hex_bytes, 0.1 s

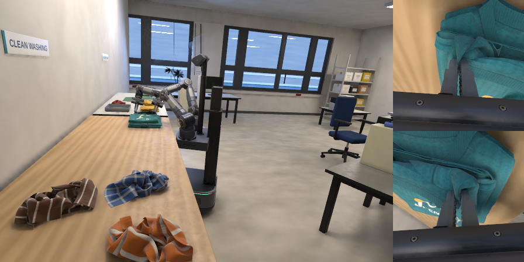R -372 430 2073, -18 75 -64, 91 38 19, 7. L -546 428 2038, -8 86 -50, 96 21 21, 3. Base. Camera 1318, 2 28 96, 100 -7 0

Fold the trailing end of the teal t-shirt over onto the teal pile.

800800800800800800EED800800800800800800FFC800800800
